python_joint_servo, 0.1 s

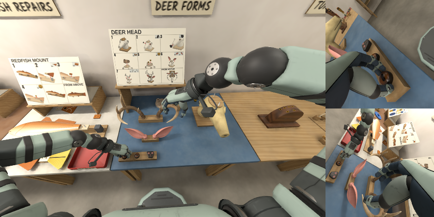R joints 146 42 69 121 43 -30 -56, 387 -61 373, 0 0 -100, 42 91 0, 44, tips 13 11 105, 20 68 106, 5 68 105, -9 34 55. L joints 108 61 38 118 25 -16 -129, 354 206 38, 0 0 -100, 0 100 0, 30, tips 13 -18 104, 20 -60 105, 5 -59 105, -8 -34 56. Torso joints 775. Base. Head -3 48. Camera 132 -4 687, 66 -4 -75, -5 -100 0
right.servo_j([2.550, 0.740, 1.206, 2.119, 0.759, -0.517, -0.970])
right.gripper.move(0.044)
right.move_thumb(0.013, 0.011, 0.105)
right.move_index(0.020, 0.068, 0.106)
right.move_middle(0.005, 0.068, 0.105)
right.move_ring(-0.009, 0.034, 0.055)
left.servo_j([1.878, 1.071, 0.658, 2.051, 0.432, -0.274, -2.243])
left.gripper.move(0.030)
left.move_thumb(0.013, -0.018, 0.104)
left.move_index(0.020, -0.060, 0.105)
left.move_middle(0.005, -0.059, 0.105)
left.move_ring(-0.008, -0.034, 0.056)
torso.move(0.775)
base.move(0.000, 0.000, 0.000)
head.move(-0.054, 0.841)

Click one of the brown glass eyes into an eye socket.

right.move_thumb(0.013, 0.011, 0.104)
left.servo_j([1.876, 1.069, 0.657, 2.049, 0.430, -0.274, -2.244])
left.gripper.move(0.012)
left.move_thumb(0.013, -0.017, 0.104)
left.move_index(0.020, -0.056, 0.105)
